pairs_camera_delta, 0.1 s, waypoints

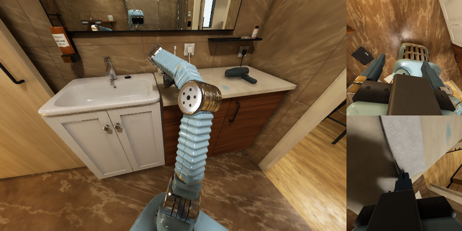R 53 -147 657, 57 53 63, 82 -42 -39, 2. L -493 229 157, 0 78 62, 52 -53 66, 94. Camera 1169, 0 -78 -63

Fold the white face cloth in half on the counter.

R: position x=-1 y=+5 z=+0 rotation rx=-0.1 ry=-1.4 rz=-0.1 grip=-2 | L: position x=+0 y=+1 z=-1 rotation rx=+0.1 ry=+0.0 rz=+0.0
